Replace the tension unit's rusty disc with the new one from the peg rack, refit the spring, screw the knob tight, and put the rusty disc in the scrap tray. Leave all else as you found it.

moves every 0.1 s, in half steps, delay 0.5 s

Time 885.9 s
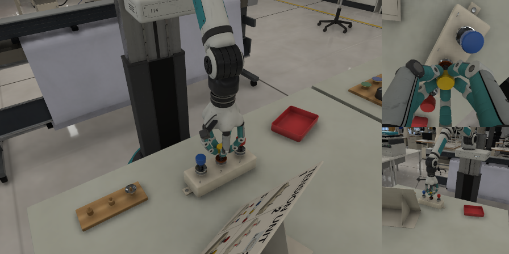C537 R514628395500600500488500599024t500480646i519494647m512517647r488517646l481494647e489496466

R497500501500606500500m501502500r498501500l497499500
R498500504500606500500m501501500r499501500l498499500
R498498504500604500500t500499500i501500500
R497496501500604500500i501500500
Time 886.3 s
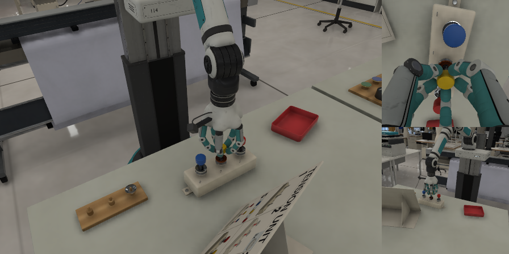C537 R514628395500600500532500595027t500479646i520493646m513518646r488518646l480494646e489496466

R497498501500604500500t500499501
R497498501500604500500t500499501
R499498502500604500500
R499498502500606500500m500501500
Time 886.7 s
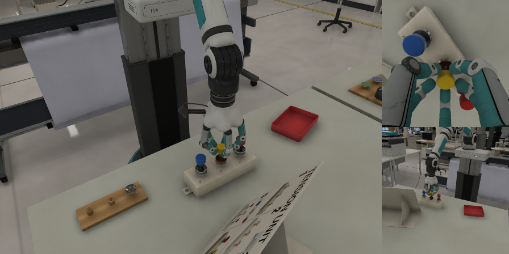C537 R514628395500600500590500543032t500476646i523492646m514520646r485520646l476493646e489496466

R497498501500606500500
R497498501500604500500
R499498502500604500500
R499498502498604499500
